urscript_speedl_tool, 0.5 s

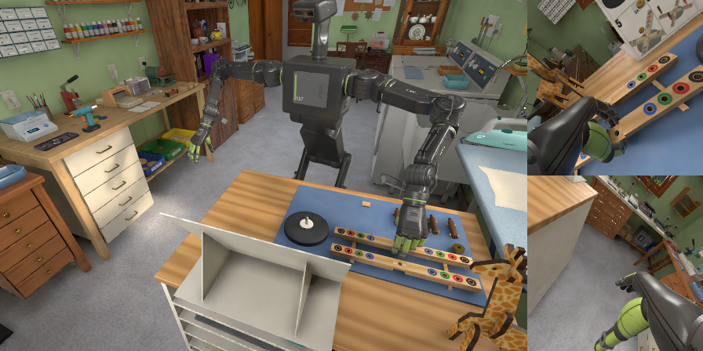R -315 640 1145, 0 100 0, -54 0 -84, 96, tips 15 -12 123, 21 106 124, 4 106 125, -13 107 122, -28 104 102. L 389 636 545, 0 100 0, 35 0 94, 28, tips 15 -23 124, 24 -67 125, 6 -67 125, -10 -40 66, -22 -39 60. Base. Camera 1503, -2 56 83, 100 3 0

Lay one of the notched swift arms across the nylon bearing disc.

speedl(in_tool([0.000, 0.000, 0.000, 0.00, 0.00, 0.00]), a=5) # right
rq_move(0) # right
set_thumb([0.000, 0.000, 0.000]) # right
set_index([0.000, 0.000, 0.000]) # right
set_middle([0.000, 0.000, 0.000]) # right
set_ring([0.000, 0.000, 0.000]) # right
set_little([0.000, 0.000, 0.000]) # right
speedl(in_tool([0.000, 0.000, 0.000, 0.00, 0.00, 0.00]), a=5) # left
rq_move(229) # left
set_thumb([0.004, -0.051, -0.014]) # left
set_index([-0.003, 0.017, -0.006]) # left
set_middle([0.000, 0.017, -0.007]) # left
set_ring([0.000, 0.001, -0.006]) # left
set_little([0.001, 0.000, -0.005]) # left
set_base([0.000, 0.000, 0.000])
